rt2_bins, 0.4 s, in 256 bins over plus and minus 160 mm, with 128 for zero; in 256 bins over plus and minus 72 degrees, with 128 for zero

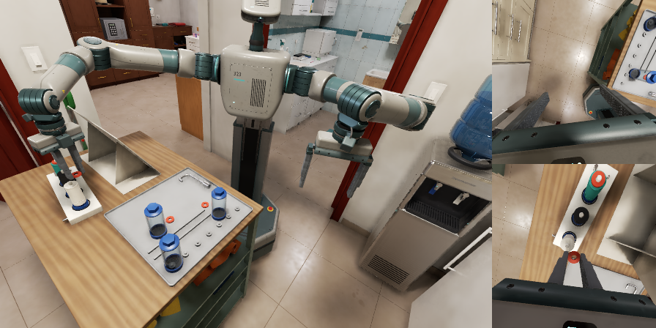R 660 -490 187, 0 1 -100, -97 23 0, 29. L 587 346 298, 0 0 -100, 0 -100 0, 128. Base. Camera 1125 201 727, -79 -15 -60, -24 97 8

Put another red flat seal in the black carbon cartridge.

0 113 68 127 128 128 128 207 128 128 128 128 128 128 0 128 128 128
